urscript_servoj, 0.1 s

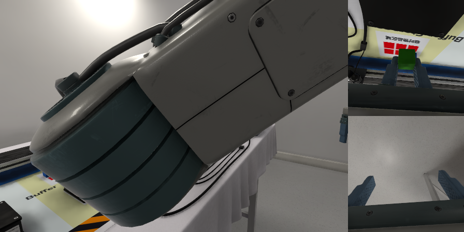R joints 25 0 89 0 -114 0, 599 -239 30, 0 0 -100, 0 100 0, 110. L joints 11 54 71 28 -60 42, 564 784 65, 39 48 -79, -77 63 0, 24. Torso joints 726. Camera -12 560 289, 97 -15 -20, -16 -99 -3
servoj([0.4335, 0.0005, 1.5576, -0.0001, -1.9906, -0.0002]) # right
rq_move(0) # right
servoj([0.2003, 0.9451, 1.2392, 0.4893, -1.0449, 0.7327]) # left
rq_move(199) # left
set_torso([0.726])

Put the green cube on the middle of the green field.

servoj([0.2082, 0.9477, 1.2543, 0.4888, -1.0650, 0.7355]) # left
rq_move(223) # left
